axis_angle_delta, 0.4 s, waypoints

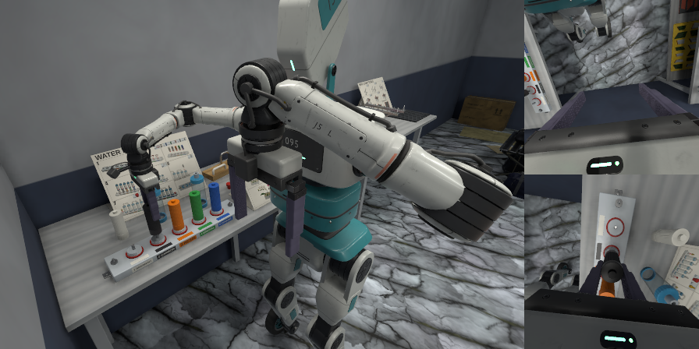R 442 -368 950, 0 0 -100, -1 -100 0, 41. L 406 170 1186, 0 0 -100, 0 100 0, 128. Base. Camera 669 468 1516, -58 -66 -48, -74 67 -2

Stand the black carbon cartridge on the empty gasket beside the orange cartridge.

right position: -0.1 0.1 -0.4; gripper: 3.1
left position: 0.0 0.0 0.0
base: 0.0 0.0 0.0
